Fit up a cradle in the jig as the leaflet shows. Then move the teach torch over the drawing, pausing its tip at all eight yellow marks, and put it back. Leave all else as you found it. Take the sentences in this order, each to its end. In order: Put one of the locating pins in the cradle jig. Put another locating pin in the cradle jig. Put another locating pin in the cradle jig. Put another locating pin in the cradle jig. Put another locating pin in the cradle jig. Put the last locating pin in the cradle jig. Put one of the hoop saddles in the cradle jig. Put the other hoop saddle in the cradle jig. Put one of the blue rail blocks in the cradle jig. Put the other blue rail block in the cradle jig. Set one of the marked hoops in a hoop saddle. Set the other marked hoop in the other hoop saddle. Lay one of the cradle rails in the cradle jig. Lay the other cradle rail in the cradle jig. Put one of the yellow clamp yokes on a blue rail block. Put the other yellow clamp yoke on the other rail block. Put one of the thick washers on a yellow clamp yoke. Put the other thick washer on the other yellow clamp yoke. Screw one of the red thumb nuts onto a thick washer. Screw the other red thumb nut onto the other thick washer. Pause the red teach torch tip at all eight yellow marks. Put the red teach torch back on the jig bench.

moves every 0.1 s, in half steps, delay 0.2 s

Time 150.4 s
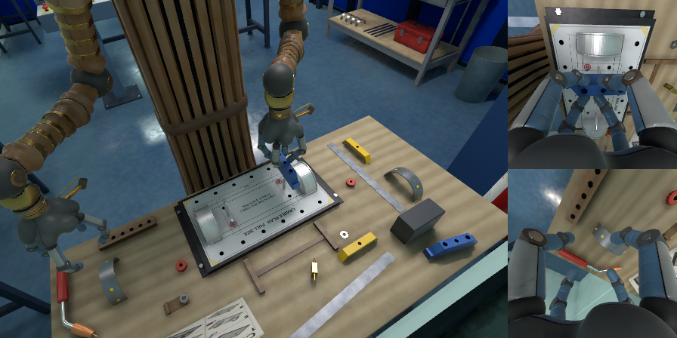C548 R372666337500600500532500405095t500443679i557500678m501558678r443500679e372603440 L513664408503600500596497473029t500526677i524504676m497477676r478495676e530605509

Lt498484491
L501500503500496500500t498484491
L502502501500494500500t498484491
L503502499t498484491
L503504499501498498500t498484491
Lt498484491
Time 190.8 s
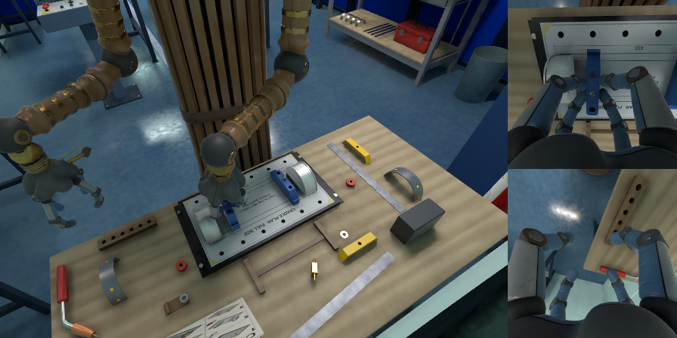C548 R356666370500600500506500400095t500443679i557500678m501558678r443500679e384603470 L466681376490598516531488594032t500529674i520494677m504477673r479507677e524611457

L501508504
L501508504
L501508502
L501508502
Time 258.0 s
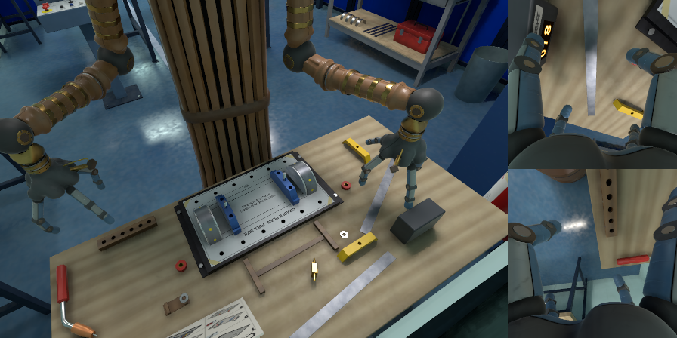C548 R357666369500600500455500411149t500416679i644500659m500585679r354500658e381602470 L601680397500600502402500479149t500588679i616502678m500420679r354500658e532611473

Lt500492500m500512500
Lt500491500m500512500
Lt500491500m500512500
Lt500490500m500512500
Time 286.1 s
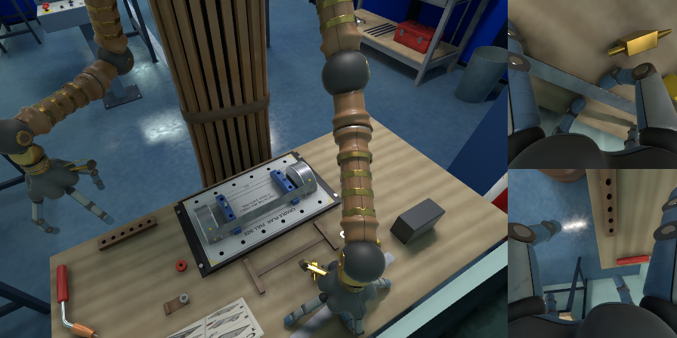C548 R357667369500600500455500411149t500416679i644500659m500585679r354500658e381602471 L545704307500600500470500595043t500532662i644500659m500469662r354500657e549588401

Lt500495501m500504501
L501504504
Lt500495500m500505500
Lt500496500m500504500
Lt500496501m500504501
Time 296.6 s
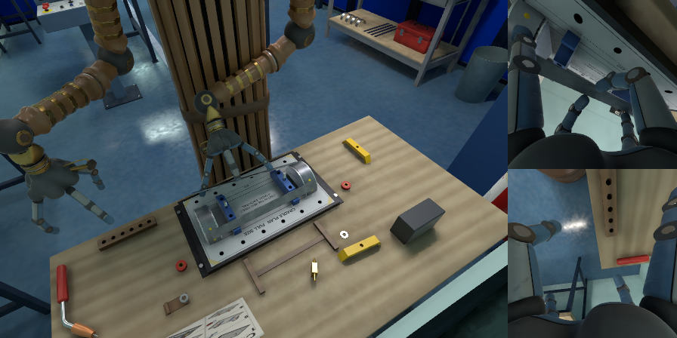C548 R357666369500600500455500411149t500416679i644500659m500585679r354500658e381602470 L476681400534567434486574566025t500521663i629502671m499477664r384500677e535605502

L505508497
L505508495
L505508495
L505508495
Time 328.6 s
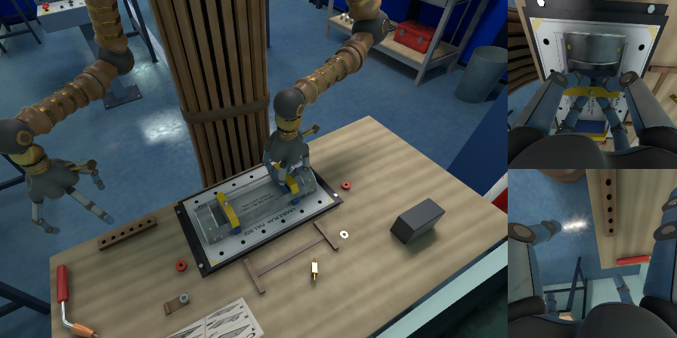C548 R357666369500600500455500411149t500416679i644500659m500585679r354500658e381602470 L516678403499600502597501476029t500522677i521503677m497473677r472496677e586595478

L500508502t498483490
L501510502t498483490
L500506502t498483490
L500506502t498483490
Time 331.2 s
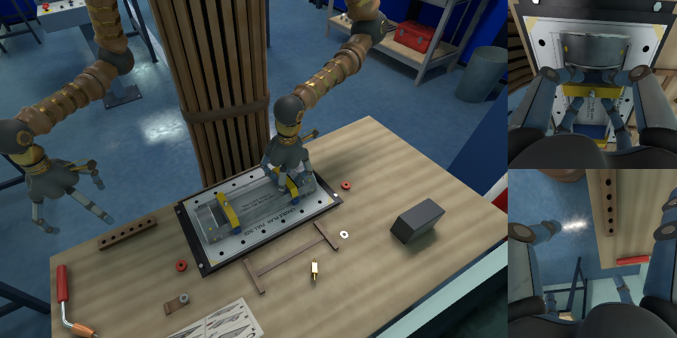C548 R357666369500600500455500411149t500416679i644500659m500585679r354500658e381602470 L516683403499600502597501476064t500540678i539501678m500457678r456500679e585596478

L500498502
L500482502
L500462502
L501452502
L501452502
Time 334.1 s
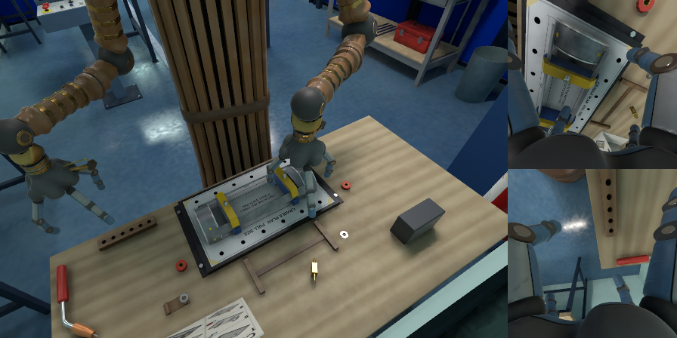C548 R357666369500600500455500411149t500416679i644500659m500585679r354500658e381602470 L527671392498600501599501517156t500590679i646500657m500415679r354500657e579598481

L524500475499462498500t500493500m500511500
L526498475499462498500t500493500m500511500
L524498475499462498500t500492500m500512500e473512494
L524498477500462500500t500492500m500512500e474512490
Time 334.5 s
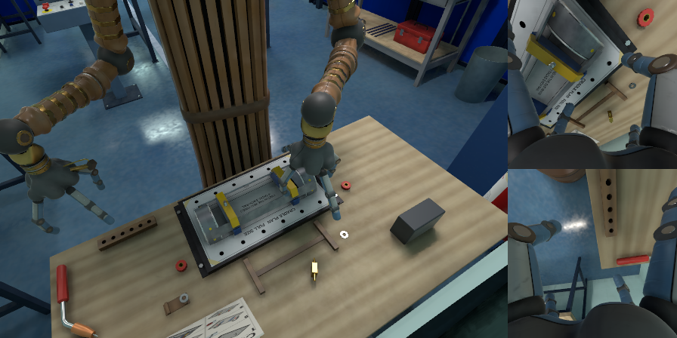C548 R357666369500600500455500411149t500416679i644500659m500585679r354500658e381602470 L533671385499600501587500549129t500579679i646500657m500430679r354500657e570602482

L524496477500462500500t500492500m500512500
L526496477499462498500t500489500m500513500
L525498479499462498500t500488500m500513500
L523500479500462500500t500488500m500513495
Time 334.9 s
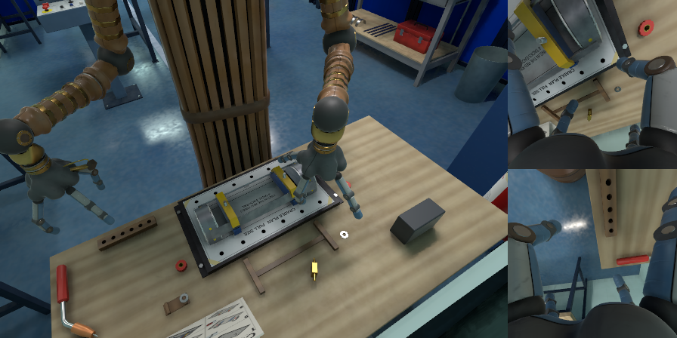C548 R357666369500600500455500411149t500416679i644500659m500585679r354500658e381602470 L539671379499600501569500573103t500567679i646500657m500445679r354500657e563605480

L524500477500462498500t500488500m500513489
L526500477499462498500t500487500m500511487
L525500479499462498500t500487495m500511489
L525502479500462498500t500488490m500511494
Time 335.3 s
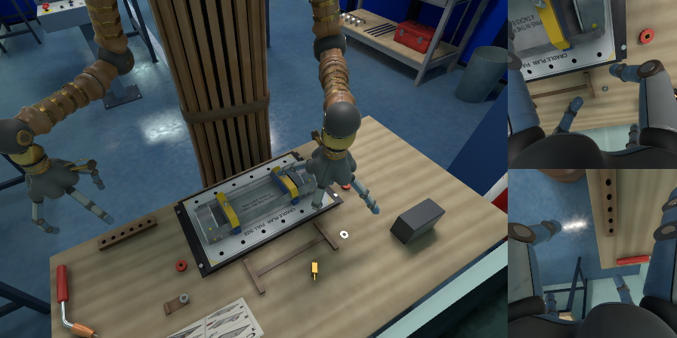C548 R357666369500600500455500411149t500416679i644500659m500585679r354500658e381602470 L543671374499600501547500588073t500553679i646500657m500461671r354500657e557607477

L523502479500462500500t500489487m500504497
L524504477498460500500t500489489m500504499
L526506475499462498500t500490494
L528508476499462498500t500493498
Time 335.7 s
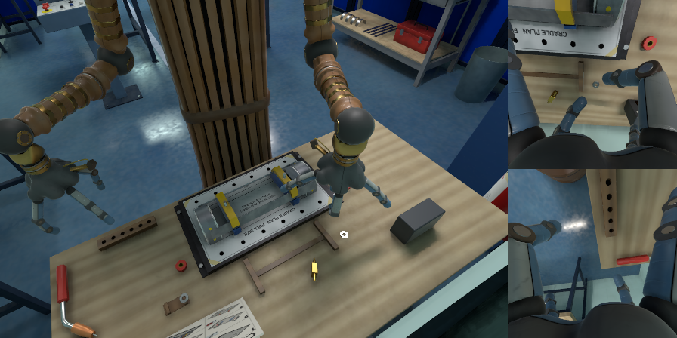C548 R357666369500600500455500411149t500416679i644500659m500585679r354500658e381602470 L549672368499600501515500599044t500534665i646500657m500471663r354500657e547610471

L526510477498462500500t500501503i499500501m500503498r501500501
L524516477498462500500t500501500i496500504m500511494r504500504
L524522477500462498500t500502499i500501500m500500501r500501500
L521532480500462498500t500498498i501500499m500497502r499500499
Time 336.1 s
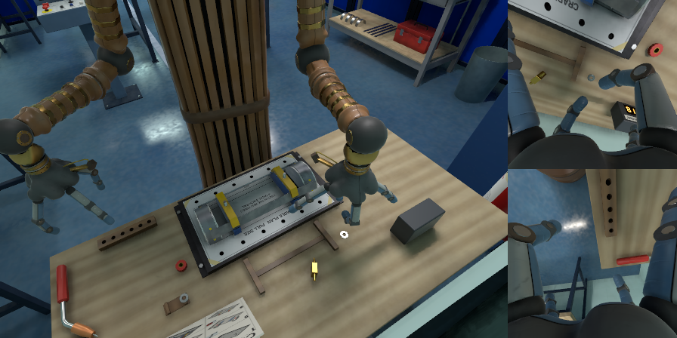C548 R357666369500600500455500411149t500416679i644500659m500585679r354500658e381602470 L555674362499600500485500599035t500531665i645500658m500476661r355500658e539611465

L518536484499464498500t500496499
L514538493499468498500
L507534497498476500500t500498500
L504520501498488500500
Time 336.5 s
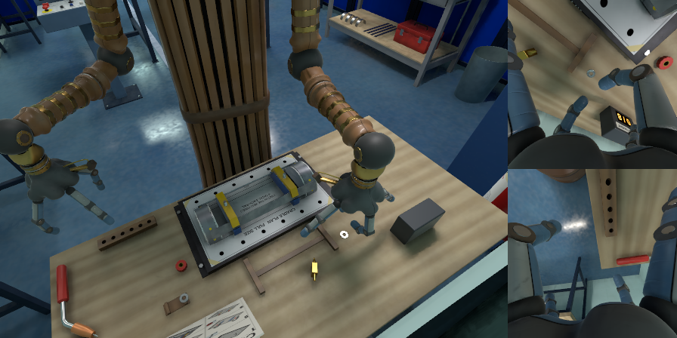C548 R357667369500600500455500411149t500416679i644500659m500585679r354500658e381602470 L559681358500600501461499592034t500528663i646500658m500474662r354500658e535611460

hold
hold
hold
L502514500
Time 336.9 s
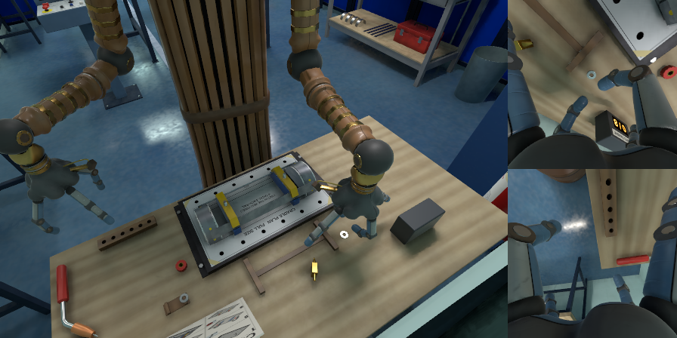C548 R357666369500600500455500411149t500416679i644500659m500585679r354500658e381602470 L559685358500600500453500588034t500527663i646500657m500473663r354500657e534611459

L502532499
L502544500
L501548502
L501544502
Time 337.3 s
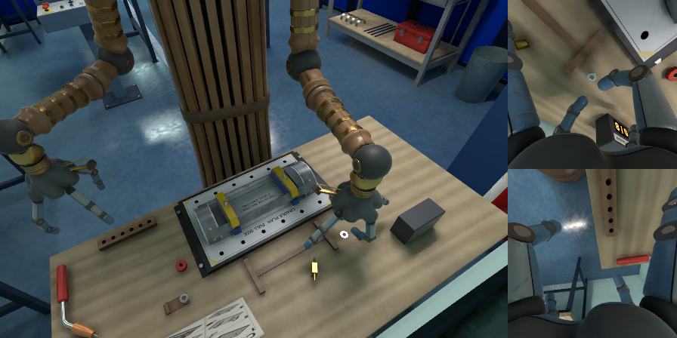C548 R357667369500600500455500411149t500416679i644500659m500585679r354500658e381602470 L560691358500600500453500588034t500527663i646500657m500473663r354500657e533611458

L501540502
L501534502
L501526502
L501512502
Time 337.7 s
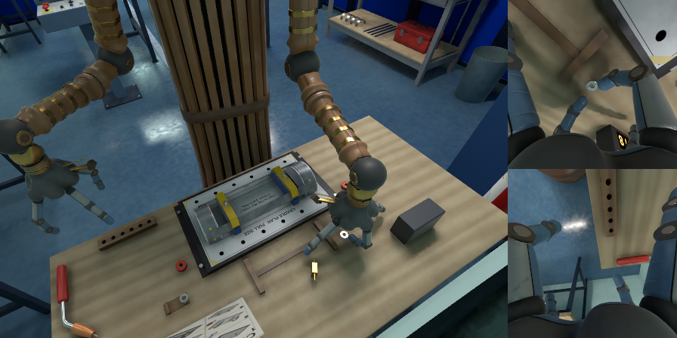C548 R357666369500600500455500411149t500416679i644500659m500585679r354500658e381602470 L560701358500600500453500588034t500527663i646500657m500473663r354500657e532611456

hold
hold
hold
hold
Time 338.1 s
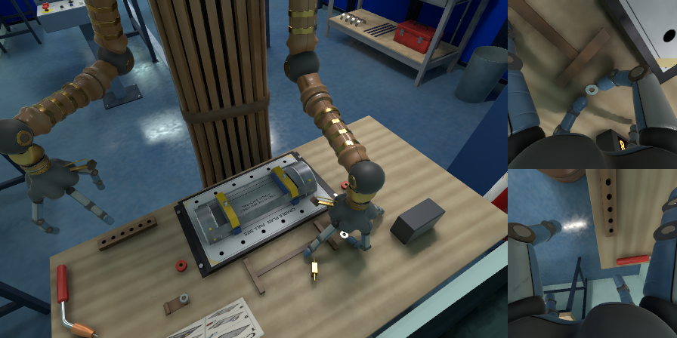C548 R357667369500600500455500411149t500416679i644500659m500585679r354500658e381602470 L560703358500600500453500589034t500527663i646500657m500473663r354500657e532611456

L501500502
hold
hold
L502498500
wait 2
L501500502
hold
L501500502
L501502502
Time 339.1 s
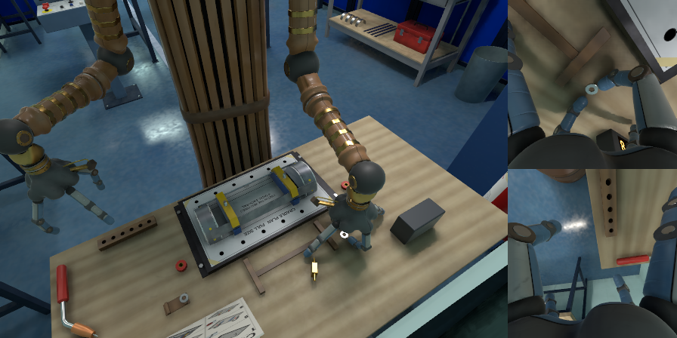C548 R357666369500600500455500411149t500416679i644500659m500585679r354500658e381602470 L560703357500600500453500588034t500527663i646500657m500473663r354500657e531611455

hold
L500502502
hold
hold
L501500502
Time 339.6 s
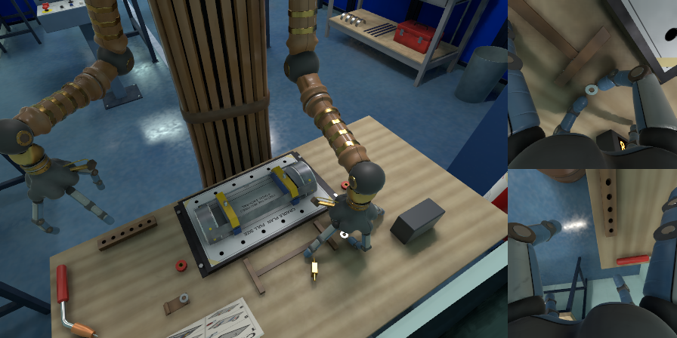C548 R357666369500600500455500411149t500416679i644500659m500585679r354500658e381602470 L560703357500600500453500588034t500527663i646500657m500473663r354500657e531611455

L501502502
hold
hold
hold
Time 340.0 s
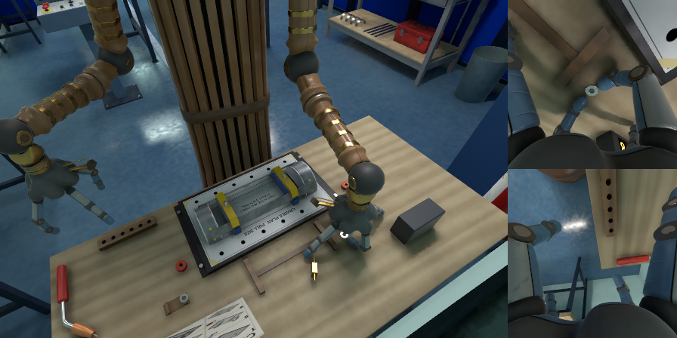C548 R357666369500600500455500411149t500416679i644500659m500585679r354500658e381602470 L560704357500600500453500589034t500527663i646500657m500473663r354500657e531611455

L501500502
hold
L501502502
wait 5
Lt500495500m500504500
hold
Lt500496500m500504500
L500502502t500496500m500504500
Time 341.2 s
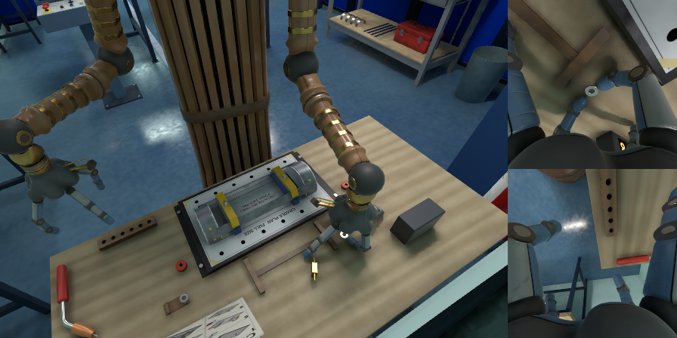C548 R357667369500600500455500411149t500416679i644500659m500585679r354500658e381602470 L560704357500600500453500589029t500524663i646500657m500475662r354500657e531611455

Lt500496501m500504501
Lt500496501m500504501
Lt500499501m500501501
L501502502t500499499i498500502m500502498r501500502
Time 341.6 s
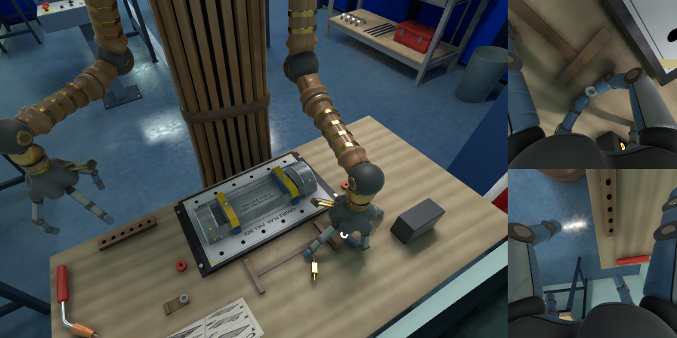C548 R357666369500600500455500411149t500416679i644500659m500585679r354500658e381602470 L560704357500600500453500588019t500518663i646500657m500480663r354500657e531611455

Lt500498497i494500505m500505496r506500505
L501502502500498500500i492500506r508500506
Lt500497498i492500506r508500506
Li492500506m500504498r508500506
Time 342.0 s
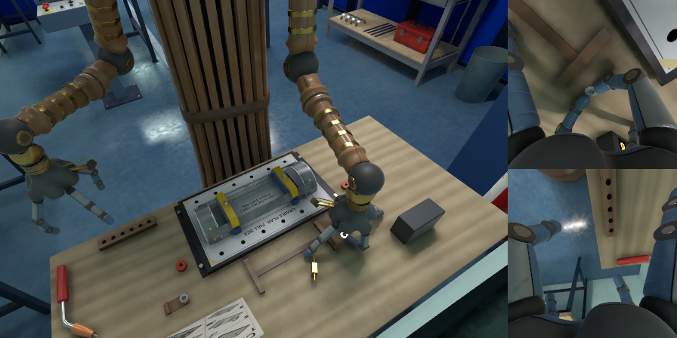C548 R357667369500600500455500411149t500416679i644500659m500585679r354500658e381602470 L560704357500600500453500589018t500518662i644500659m500480662r356500659e531611455

Li492500506r508500505
L501492502i492500505r508500505
L500482502i492500505m501505498r508500505
L499470504i492500505
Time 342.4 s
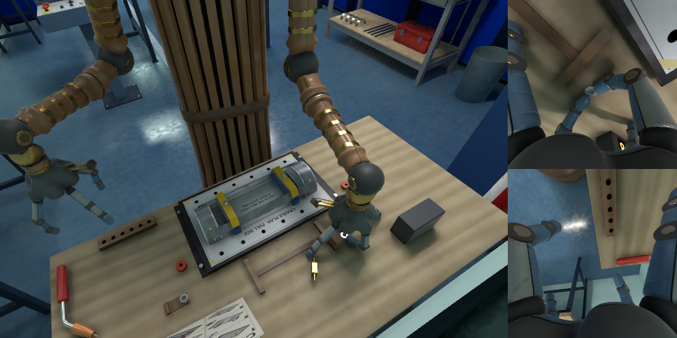C548 R357666369500600500455500411149t500416679i644500659m500585679r354500658e381602470 L560704357500600500453500588018t500518662i637500664m499480662r363500665e531611455

L501456504500498500500i494500504r505500503
L499442506500494500500i495500504r504500503
L494430507500490500500i494500503r504500503
L489424514500488500500i495500503r504500503
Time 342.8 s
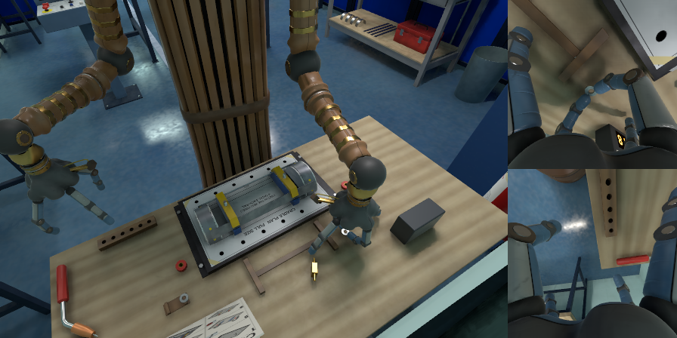C548 R357667369500600500455500411149t500416679i644500659m500585679r354500658e381602470 L560696358501600500451501587017t500518662i626500671m499481663r372500670e534611459

L480422524502486500500r505500503
L467426535501482502500
L456438547501482502500
L448454558502482500500
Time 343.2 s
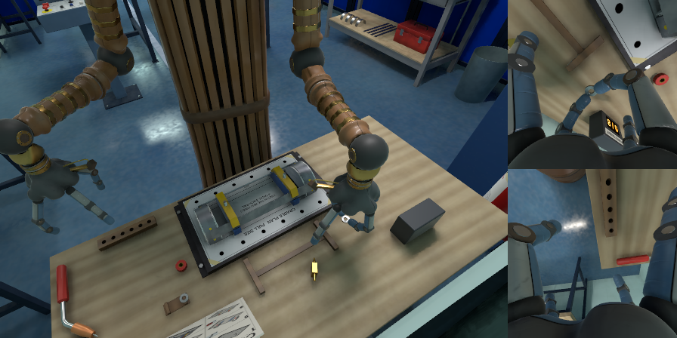C548 R357667369500600500455500411149t500416679i644500659m500585679r354500658e381602470 L556679361501600499443501582017t500518662i621500674m499481663r377500674e539611466

L442470565501480502500e548490560
L439486568501480502500
L437496568501482502500
L435498567501482502500
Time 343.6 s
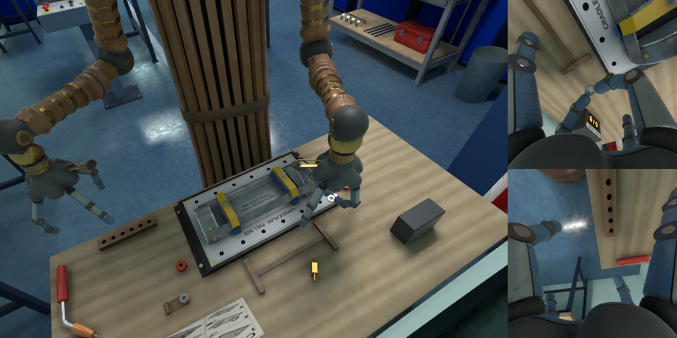C548 R357666369500600500455500411149t500416679i644500659m500585679r354500658e381602470 L544670374501600500431501573017t500518662i621500675m500481663r379500674e549609480

L433500569501482502500
L433502567501482502500
L434502565501484502500e520488536
L439502560501488502500
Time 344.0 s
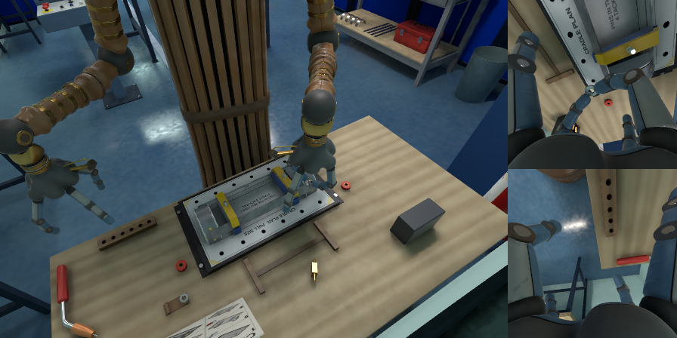C548 R357666369500600500455500411149t500416679i644500659m500585679r354500658e381602470 L531669387501600500423501564017t500518662i621500675m500481663r379500674e553606488

L450504554501490502500
L466514541502492500500
L482526523
L494526509
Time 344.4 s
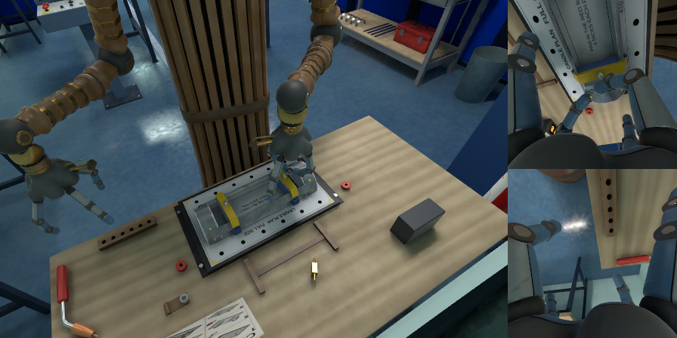C548 R357666369500600500455500411149t500416679i644500659m500585679r354500658e381602470 L518670399501600500416501555017t500518662i621500675m500481663r379500674e557604496

L499514504500500502500
hold
hold
hold
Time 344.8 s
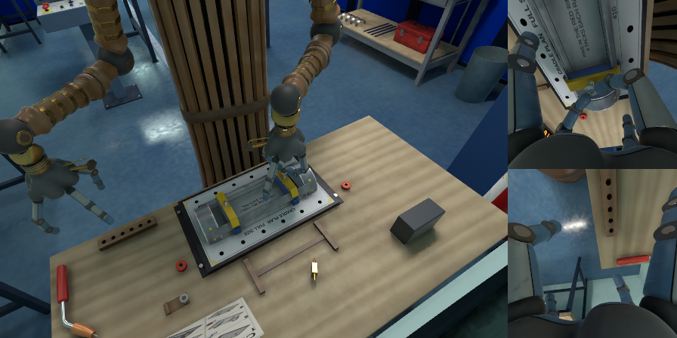C548 R357666369500600500455500411149t500416679i644500659m500585679r354500658e381602470 L515675402501600500416500554017t500518662i621500675m500481663r379500674e557603497

L501500502
L503502505500500498500t500498499m501505496
L503506505
L501508502
L502510500
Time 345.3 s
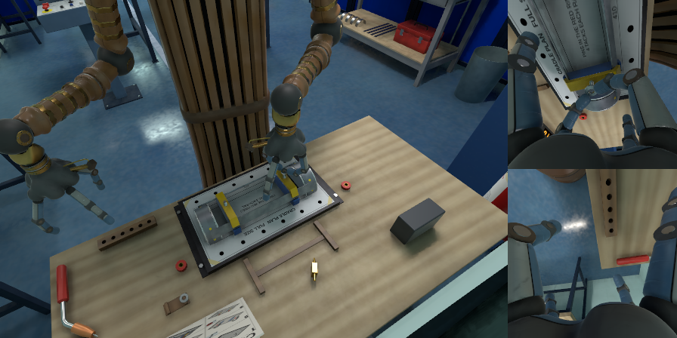C548 R357666369500600500455500411149t500416679i644500659m500585679r354500658e381602470 L515675403501600501416501554017t500518663i621500675m500481662r379500674e557603497

L502510500
L501510502
L500510502
L500510502
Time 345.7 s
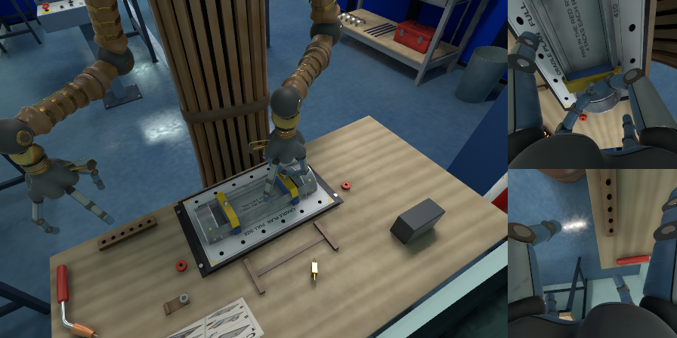C548 R357666369500600500455500411149t500416679i644500659m500585679r354500658e381602470 L516678402501600501416501554017t500518663i621500675m500481662r379500674e557603497

L500510500
L500510502
L500510502e509498498
L500510502
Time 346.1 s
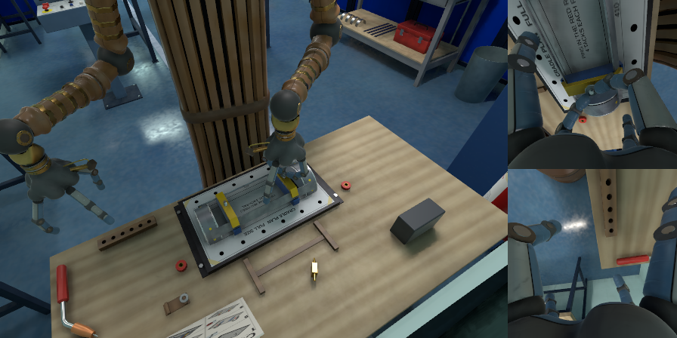C548 R357666369500600500455500411149t500416679i644500659m500585679r354500658e381602470 L515680402501600501416501554017t500518663i621500675m500481662r379500674e557603497

L500508502
L500508502
L501508502
L501498502
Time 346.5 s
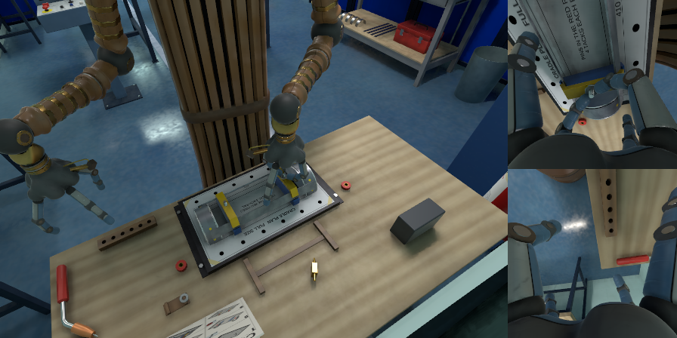C548 R357666369500600500455500411149t500416679i644500659m500585679r354500658e381602470 L515682402501600501416501554017t500518663i621500675m500481662r379500674e558603497

hold
hold
hold
hold
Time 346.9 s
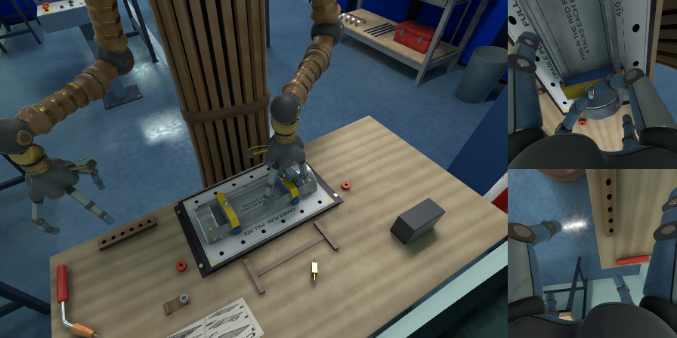C548 R357667369500600500455500411149t500416679i644500659m500585679r354500658e381602470 L515682403501600501416501554017t500518662i621500675m500481662r379500674e557603497

Lt500497498m500504498
hold
Rt500496500i499500501m500503500r504500503
Rt500489501i488500509m500511501r515500511
Rt500481501i478500514m500519500r526500517
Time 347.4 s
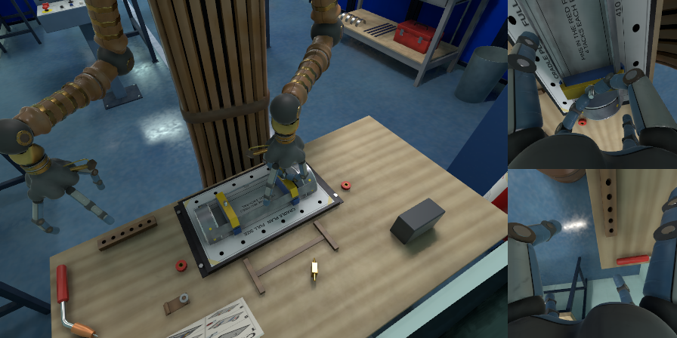C548 R357666369500600500455500411149t500416679i644500659m500585679r354500658e381602470 L515682403501600501416501554017t500518662i621500675m500481662r379500674e557603497

Rt500483500i473500515m500520499r529500516
Rt500488499i478500511m500514499r522500511
Rr511500505
Rt500497499i494500502
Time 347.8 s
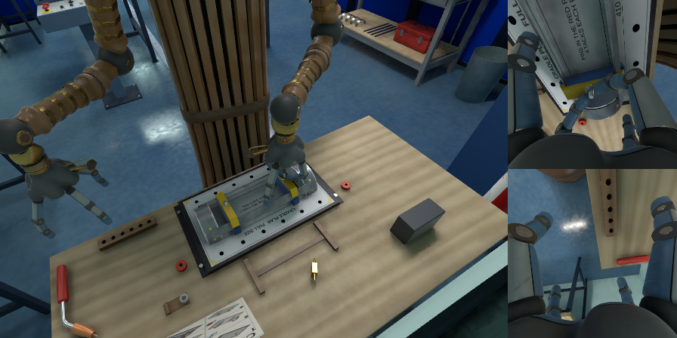C548 R357666369500600500455500411192t500395680i619500675m500606679r383500676e381602470 L515682402501600501416501554017t500518662i621500675m500481662r379500674e557603497

hold
R504498501t500504500i497500500m500497500r503500500 Lm500504498
R516502491500494500500t500510500i492500500m500492500r508500500 Lt500499499m500501499
R534506479500486500500t500512500i488500500m500489500r512500500 Lt500501500m500499500
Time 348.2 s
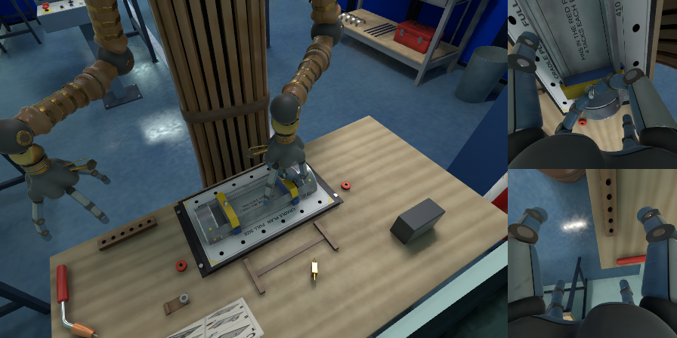C548 R357666369500600500455500411195t500390679i610500679m500610679r390500679e381602470 L515682402501600501416501554017t500518662i621500675m500481662r379500674e557603497

R551510465500476500500t500509500i489500500m500489500r511500500 Lt500502500
R562512455500468500500t500506500i489500500m500489500r511500500 Lt500503500m500498500
R569510452500464500500t500505500i489500500m500489500r511500500 Lt500507500i512500493m500494500r488500493
R570510455500464502500t500505500i489500500m500490500r511500500 Li516500490r484500490
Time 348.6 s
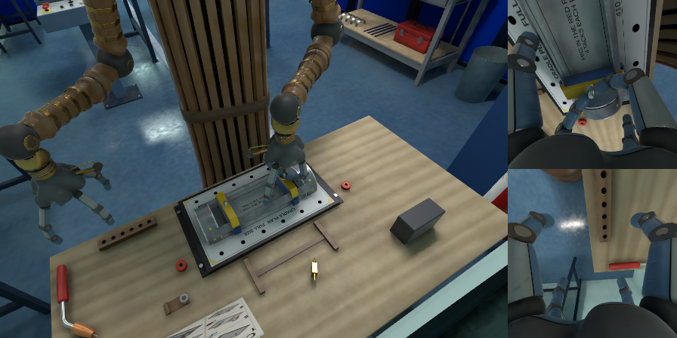C548 R365668363500600500468500405172t500404679i596500679m500596679r404500679e381604464 L515682403501600501416501554019t500519662i621500675m500480662r379500674e557603497

R565510460498462501500t500506500i489500500m500489500r511500500 Li516500489m500496501r484500489
R559508460498462500500t500507500i489500500m500489500r511500500 L500496502i513500490r487500490
R556508464500462500500t500508500i489500500m500489500r511500500e503506462 L500472502i510500492r491500493
R558508462500462500500t500509500i489500500m500489500r512500500 L503446503r494500495
